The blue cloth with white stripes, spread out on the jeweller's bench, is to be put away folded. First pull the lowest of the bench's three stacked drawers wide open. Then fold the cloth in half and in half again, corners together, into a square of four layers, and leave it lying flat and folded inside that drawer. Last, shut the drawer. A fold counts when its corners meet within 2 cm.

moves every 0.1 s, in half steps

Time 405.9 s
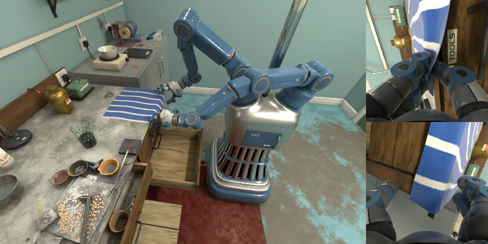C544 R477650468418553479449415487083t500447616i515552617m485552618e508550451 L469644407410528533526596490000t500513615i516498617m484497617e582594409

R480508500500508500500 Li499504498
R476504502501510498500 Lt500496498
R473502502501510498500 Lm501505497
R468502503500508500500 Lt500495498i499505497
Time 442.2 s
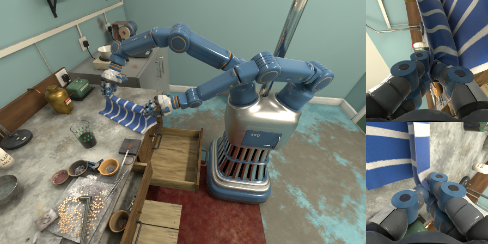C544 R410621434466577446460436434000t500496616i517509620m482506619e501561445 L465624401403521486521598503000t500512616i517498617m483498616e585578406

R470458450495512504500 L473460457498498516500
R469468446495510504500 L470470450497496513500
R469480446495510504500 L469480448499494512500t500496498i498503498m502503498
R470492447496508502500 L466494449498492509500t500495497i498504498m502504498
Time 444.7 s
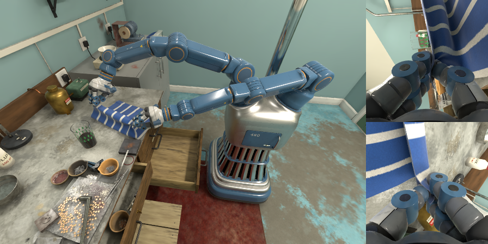C544 R400623417459573446455432442000t500496616i517509620m482506619e498569437 L456626384403513478512599503000t500512616i517499616m483498616e582606409

R508524519504496498500 L501520516502504494500
R514530528505492496500 L510526523502504491500
R517534533505490496500e500496536 L515532527503502490500
R518534536505492496500e499494537 L514532531503502490500
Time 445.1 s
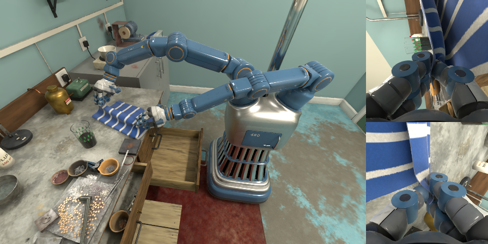C544 R404629423463576447457435437000t500496616i517509620m482506619e497569440 L458631390404518480518598504000t500512616i517499616m483498616e582596407

R518528536506490495500 L513526533501502488500
R519524537506488495500 L514522531501502488500
R518522539505490496500 L514518531503502490500
R519518535505490496500 L514516531503502490500
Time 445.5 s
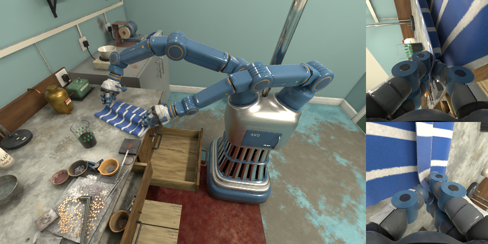C544 R407633431468579447460438432000t500496616i517509620m482506619e497570444 L462635396405525481525597505000t500512616i517499616m483498616e582588409

R517514531505492496500 L514514528503502490500
R514512528504492498500 L510512523502500491500
R512510524504494498500 L509510522500500493500
R512510524502494497500 L509508524502500494500
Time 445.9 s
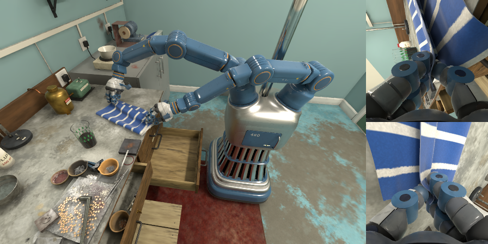C544 R411635437473581448464441428000t500496616i517509620m482506619e497569446 L465637403407532482531595506000t500512616i517499616m483498616e582582412

R511508521501494498500 L508508519502498494500
R508508516503496500500 L506506515501498496500
R504506511503498500500 L504506508
L500504500501500498500
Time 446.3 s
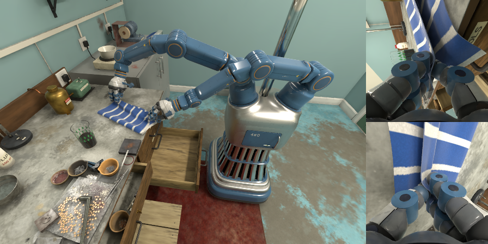C544 R414636442476582448466443425000t500496616i517509620m482506619e498569448 L468638407408535481534594507000t500512616i517499616m483498616e582579415

hold
hold
hold
L498504499
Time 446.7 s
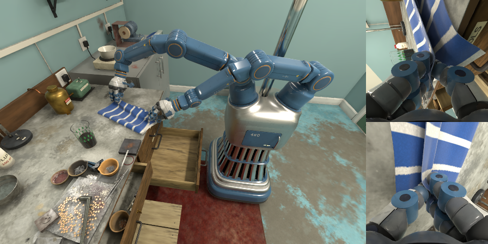C544 R414636442476582448466443425000t500496616i517509620m482506619e498569448 L468638407408536481535593507000t500512616i517499616m483498616e582579415

L500506500
hold
hold
Li498501499
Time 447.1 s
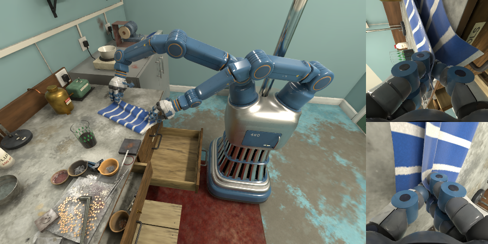C544 R414636442476582448466443425000t500496616i517509620m482506619e498569448 L468638407408536481535593507000t500512616i517499616m483498616e582579415

hold
Rm502495498
Rt500502498i498498499m502500500 Lt500500499i498496502m502497501
Rt500489501i498507499m502505499 Lt500506500i498489502m502488502
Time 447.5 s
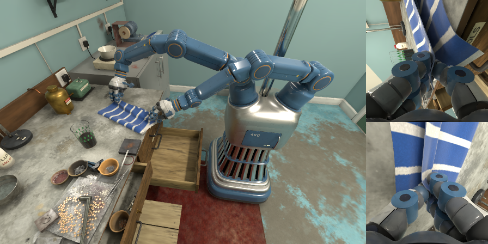C544 R414636442476582448466443425000t500496616i517509620m482507619e498569448 L468638407408536481535593507000t500513616i517499616m483498617e582579415

Rt500481500i498514498m503516499 Lt500510500i498481502m502481501
Rt500479500i497516498m504518499 Lt500510500i498480501m502480500
Rt500481500m503518500 Li499483501m501484500
Rt500491499i499509499m501510499 Li499489500
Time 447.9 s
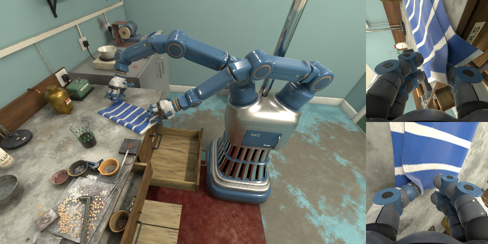C544 R414636442476582448466443425014t500480616i515517618m484517618e498569448 L468638407408536481535593507012t500521616i516486617m485485617e583579415

Rt500497500m500505500 Lm500495500
Lm500498500
Li500499500
hold
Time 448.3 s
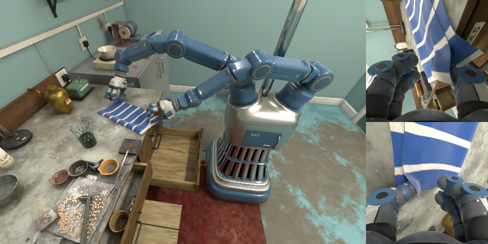C544 R414636442476582448466443425026t500475616i515523617m485524617e498569448 L468638407408536481535593507022t500523615i515479617m485479617e583579415

hold
hold
hold
hold
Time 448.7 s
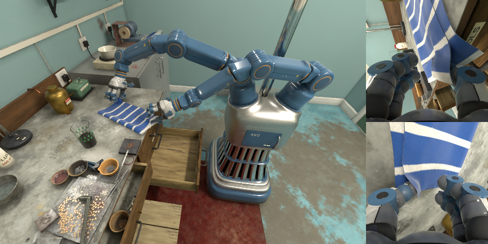C544 R414636442476582448466443425026t500475616i515524617m485524617e498569448 L468638407408536481535593507022t500523615i515479617m485479617e583579415

hold
hold
hold
hold
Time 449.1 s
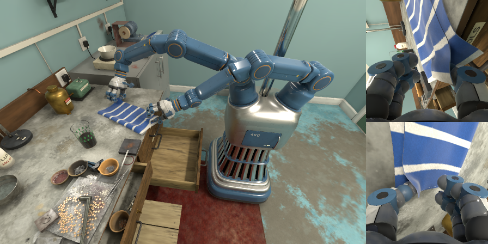C544 R414636442476582448466443425026t500475616i515524617m485524617e498569448 L468638407408536481535593507022t500523615i515479617m485479617e583579415

R494502501 L504502495
R486502505 L509502492
R478502509 L515502487
R473502512 L521504486
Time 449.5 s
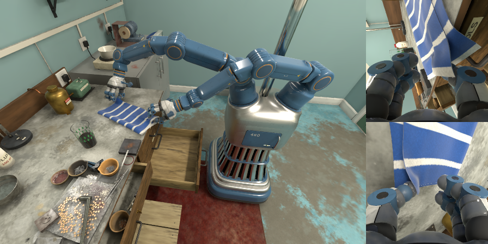C544 R411636444476582449466443425026t500475616i515524617m485524617e496573449 L470638406408536481535593507022t500523615i515479617m485479617e584576413

R469502514 L525502484
R469502514 L525502484
R473498515498502499500 L526502482500502500500
R482494514497504500500e499586557 L529504482500504500500
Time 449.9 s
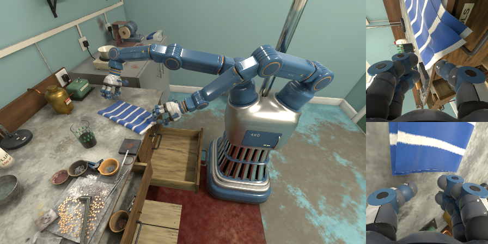C544 R406635447476582449465443425026t500475616i515524617m485524617e493590456 L476637403408536482535593507022t500523615i515479617m485479617e587572408

R492488517496506502500e507504530 L530502480500506500500
R498478516495510504500e508438509 L531504479501508498500e522474471
R501476516496510505500 L530502477500510500500
R504486511496508502500 L526508482500508500500
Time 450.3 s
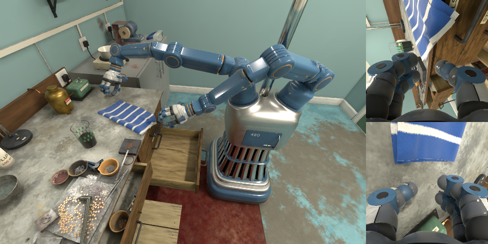C544 R404631452471580448462440430026t500475616i515524617m485524617e494584457 L484638398408536487536593505022t500523615i515479617m485478617e592569398

R500484510497508500500 L515500487500506500500
R501494506500504500500
hold
L497504498
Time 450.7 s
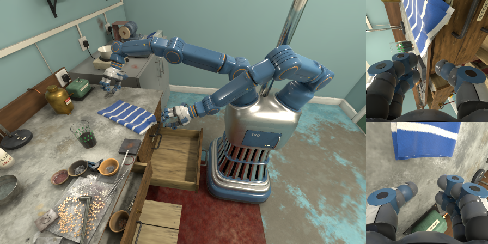C544 R404628453469579448460439432026t500475616i515524617m485524617e495580457 L486637397407536489536593504022t500523615i515479617m485478617e594568395

R501504498500500500500
R501504498
hold
R500504497500502500500t500496500i500504500m500504500 L499504494
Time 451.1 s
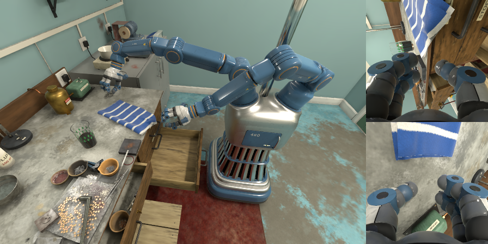C544 R405628453469579448460439432026t500475616i515524617m485524617e495579457 L487637397407536489536593504022t500523615i515479617m485478617e594568395

R505500494499506502500t500490500i500509500m500509500 L508502486501500498500
R516496489498512503500t500485500i500515500m500515500 L521498473502498497500
R528492483496522505500t500482500i500518501m500518500 L537492455502496494500
R537490478494528505500t500481500i500520501m500520500 L548490441500494493500
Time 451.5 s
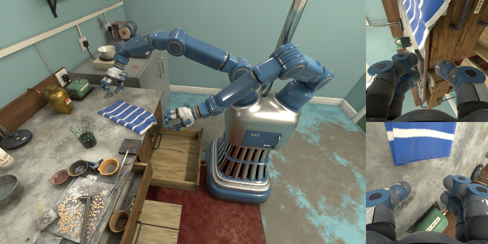C544 R407627452463578449456437436044t500466616i515532617m485532618e499565452 L490636393408538489537593505022t500523615i515479617m485478617e598564391

R544488476492532507500t500480500i500521500m500521500 L554488433502494491500
R545488477492534507500t500480499i500521499m500521499 L556488430503494490500
R546490472494536505500m500515499 L559488429503492490500
R549492469495536506500t500491499 L560488428503490487500
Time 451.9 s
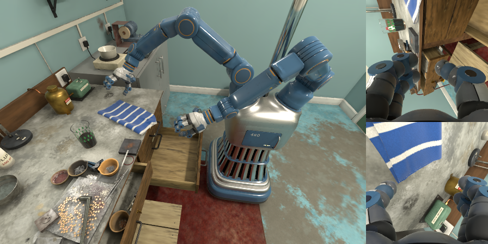C544 R417624447447572455446430453087t500444617i515554618m485554618e511546448 L503633378411544484543590508022t500523615i515479617m485478617e608557384

R552494462496534505500 L560488425504486485500
R554496459498534503500m500502500 L558490428507484485500
R550500458499530502500 L550492435508484486500
R544504458500526500500 L544492443507484488500
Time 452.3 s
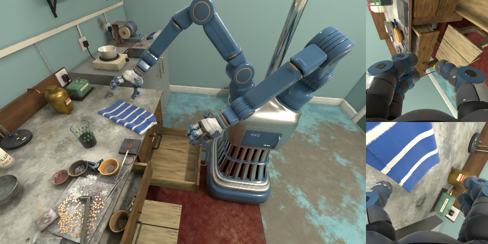C544 R429622439434568469439427470100t500438616i515560617m485560617e523534446 L517630363419554477551584516022t500523615i515479617m485478617e617549382

R539506462500524500500 L539494449505486486500
R536508467500520500500 L532496459504488488500
R530508470499516502500 L525496464503490492500
R528504473499516502500 L522496469503490492500
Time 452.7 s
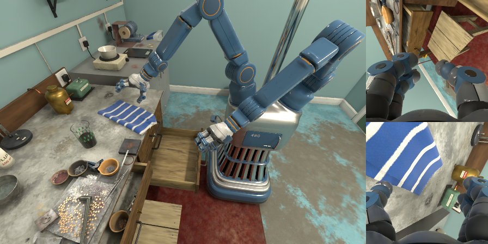C544 R439621430429568481435427482100t500438616i515561617m485561617e529530443 L527627351427561471556579526022t500523615i515479617m485478617e621545383

R527502475499516502500 L523494470504490491500
R524502478499516502500 L523494473504490491500
R522504484500518500500 L523494473502490491500
R519508492500518497500 L522492474500490490500
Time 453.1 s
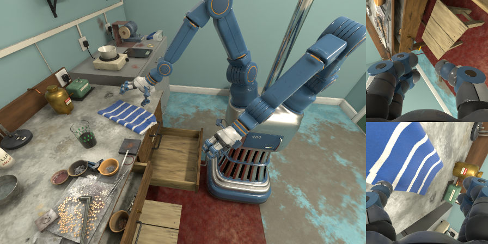C544 R445621424426567489434426489100t500438616i515561617m485561617e533527440 L533626344432566469558575533022t500523615i515479617m485478617e621541387

R522512484500518497500 L527494468503490490500
R527516471500522497500 L536496452507488488500
R537518458500526493500 L546494440508484486500
R542520452500528490500 L550492435508482486500
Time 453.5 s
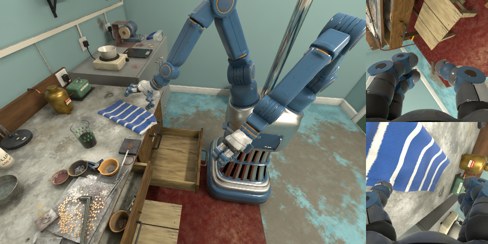C544 R453622417428569502431428502100t500438616i515561617m485561617e535527436 L542624333442574465561567542022t500523615i515479617m485478617e622539389

R546522450497532488500 L551490436507480485500
R548522444498534486500 L550492438507482485500
R551522440498534486500 L536496452507488488500
R549524442497534485500 L522498469503492492500
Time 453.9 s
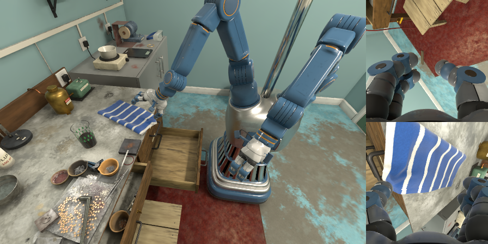C544 R464626405437576517427435521100t500438616i515561617m485561617e536528427 L553621321455581463561559553022t500523615i515479617m485478617e622540389

R542528449497532485500 L507500485
R533534460497526488500
R519542475496518489500
R507548488496514489500
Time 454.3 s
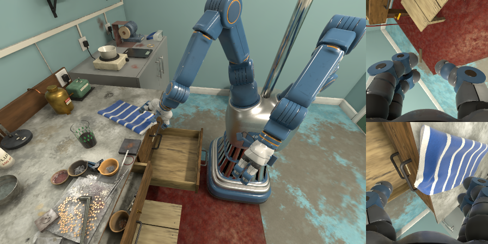C544 R472631397448581526427442536100t500438616i515561617m485561617e535531417 L554621319456582462561558554022t500523615i515479617m485478617e622540389

R499550494496510489500 L497504500
R497546498494506491500
R497534498495504494500
R497522498498502496500
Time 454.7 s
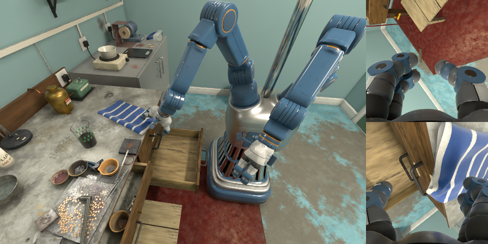C544 R472642396456586526426449543100t500438616i515561617m485561617e532536412 L554621319456581462561558554022t500523615i515479617m485478617e622540389

hold
hold
hold
R496516502
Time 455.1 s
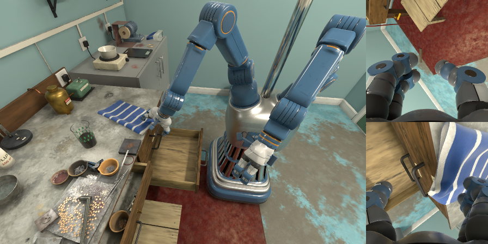C544 R472642396457586526425450544100t500438616i515561617m485561617e531536412 L554621319456581462561558554022t500523615i515479617m485478617e622540389

R494530505
R495536504
R496532502
R496522502
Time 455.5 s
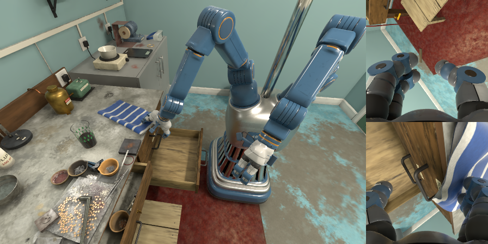C544 R472649398457586526425449544100t500438616i515561617m485561617e529540408 L554621319456581462561558554022t500523615i515479617m485478617e622540389

R499512504500498500500
R506508512498494499500
R507506520498488499500i500499501e520480510
R509506527501486498500i500498501
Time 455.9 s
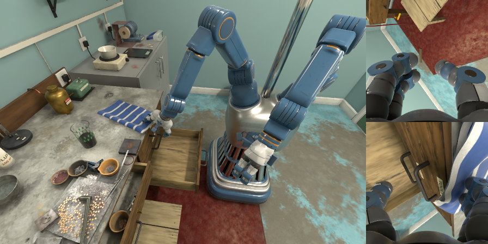C544 R473650401455586524424449540102t500438616i515562617m485562617e531539408 L554621319456581462561558554022t500523615i515479617m485478617e622540389

R509506527501486498500m499498501
R509506527498486499500i500497501
R510504530498486499500i500496501m499497501
R508504529500486497500
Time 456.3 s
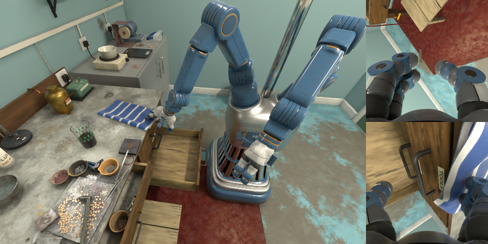C544 R475650406453586519420449532102t500438616i515562617m485562617e533536410 L554621319456581462561558554022t500523615i515479617m485478617e622540389

R508506529500486497500i500496501
R508506529500486497500
R508506529500486497500m499497500
R507508530501486498500
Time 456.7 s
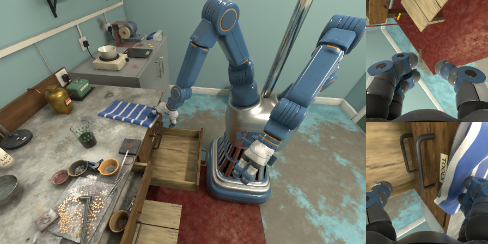C544 R478649414451586514416450522101t500438616i515561617m485561617e533534415 L554621319456581462561558554022t500523615i515479617m485478617e622540389

R504508531500486500500
R504504528498488499500i500496501
R503500522500490497500m499498501
R501496511500492497500i500497501
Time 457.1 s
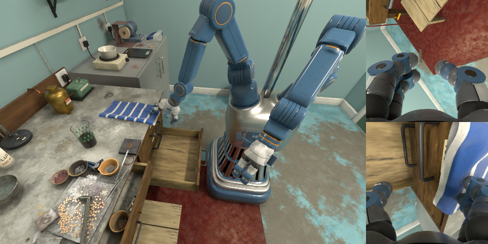C544 R479649420450586509415450514099t500438616i515559618m484559617e531531423 L554621319456581462561558554022t500523615i515479617m485478617e622540389

R500494503i500499500m500501500
R498496499500500500500i500502500
hold
R497506500
